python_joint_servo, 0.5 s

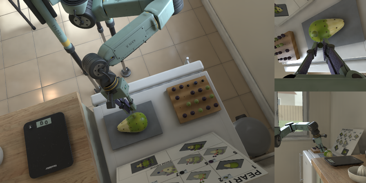R joints -52 104 76 134 99 93 -46, 655 -76 928, 48 11 -87, -51 -77 -38, 16. Torso joints 617. Base. Camera 861 -132 1699, -30 14 -94, 59 81 -6
arm.servo_j([-0.905, 1.820, 1.327, 2.341, 1.732, 1.628, -0.801])
arm.gripper.move(0.016)
torso.move(0.617)
base.move(0.000, 0.000, 0.000)

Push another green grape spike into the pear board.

arm.servo_j([-0.889, 1.816, 1.351, 2.319, 1.753, 1.619, -0.794])
arm.gripper.move(0.012)
